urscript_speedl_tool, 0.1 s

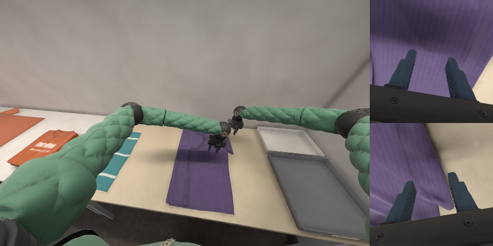R 369 718 698, -8 100 1, 99 8 -13, 47. L 192 703 518, -13 99 2, 98 13 -14, 43. Base. Camera 822, 0 66 75, 100 0 0

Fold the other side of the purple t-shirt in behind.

speedl(in_tool([0.037, -0.003, 0.028, 0.04, 0.02, -0.02]), a=5) # right
rq_move(139) # right
speedl(in_tool([-0.145, 0.060, -0.013, -0.08, -0.04, 0.03]), a=5) # left
rq_move(148) # left
set_base([0.000, 0.000, 0.00])
